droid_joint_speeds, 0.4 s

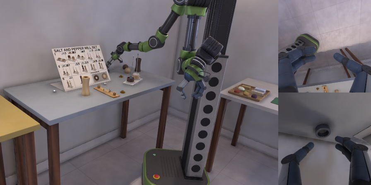R joints 36 22 58 -20 -38 -99, 620 -566 54, 58 9 -81, 2 99 13, 56, tips 0 -37 146, 12 35 147, -12 36 147. L joints 95 -7 131 36 -102 130, 120 552 233, 0 0 -100, 87 50 0, 42, tips 0 30 129, 12 -29 131, -12 -29 131. Torso joints 732. Base. Camera 371 1540 605, -3 -94 -35, -100 -1 9

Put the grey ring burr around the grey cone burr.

[0.00, 0.02, -0.10, -0.04, 0.07, 0.05, 0.55, 0.000, 0.000, 0.000, 0.000, 0.000, 0.000, 0.000, 0.000, 0.000, 0.00, 0.00, 0.00, 0.00, 0.00, 0.00, 0.67, 0.000, 0.000, 0.000, 0.000, 0.000, 0.000, 0.000, 0.000, 0.000, 0.000, 0.000, 0.000, 0.000]
